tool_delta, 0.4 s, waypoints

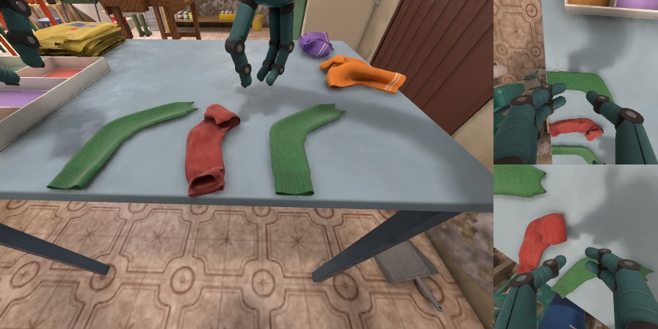R 17 123 307, -10 99 -9, 75 13 64, 28, tips 0 -23 146, 12 22 147, -12 22 147. L -273 75 223, 0 100 1, 3 -1 100, 30, tips 0 24 146, 12 -23 147, -12 -22 147. Base. Head 0 49. Camera 213, 0 75 66, 100 0 0

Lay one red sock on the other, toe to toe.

R534470538502500497499t500500500i500500500m500500500 L500500500500500500501t500500500i500500500m500500500 B500500500
